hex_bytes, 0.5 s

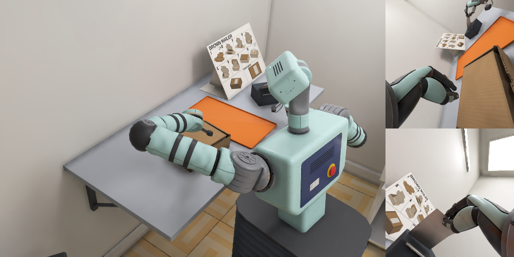R 393 949 1685, -27 38 88, -11 -92 37, 0, tips 13 36 102, 17 44 105, 3 46 104. L 0 942 1307, -16 93 32, -15 30 -94, 4, tips 13 -31 104, 18 -47 106, 3 -47 106. Base. Camera 1098, 0 59 81, 100 0 0

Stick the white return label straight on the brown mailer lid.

82780A7D77F2801803FFF8008008008008008008008008007E082A7F98088057FDF5A80080080080080080080080080078FE0E83D
